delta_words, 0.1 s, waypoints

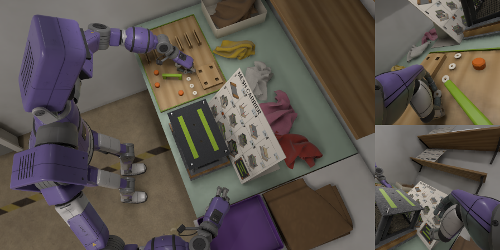R 50 1179 157, 10 84 54, 55 -50 67, 34, tips 15 23 124, 24 71 125, 6 71 125, -10 40 66. L -79 1405 816, 0 100 0, -97 0 24, 7, tips 17 -31 105, 18 -62 107, 6 -43 71, -10 -40 63. Base. Camera 1414, -5 94 35, 100 5 0

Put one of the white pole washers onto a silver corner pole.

R right 0 open 1t500499500i500500500m500500500r500500500 L up 17 near 2 tipaway 0 close 7t500497499i500504499m500500496r500500496 B500500500
